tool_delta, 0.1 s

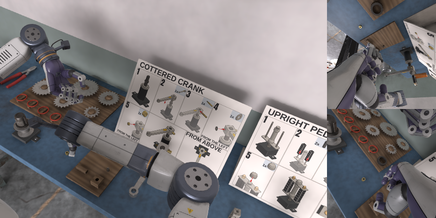R -216 692 500, -17 98 -10, 2 11 99, 10, tips 17 29 107, 18 65 108, 7 43 74, -10 40 66, -21 39 60. L -188 530 591, 88 0 -48, 16 -94 30, 13, tips 17 -27 106, 17 -67 107, 7 -43 74, -10 -40 66, -22 -40 59. Base. Camera 775, 7 70 71, 99 -10 0

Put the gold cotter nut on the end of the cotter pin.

R524522529494487488501t500500499i499500500m500501499r500500499l501500499 L500500500500500500499t500499500i500500500m500500500r500500500l500500499 B500500500
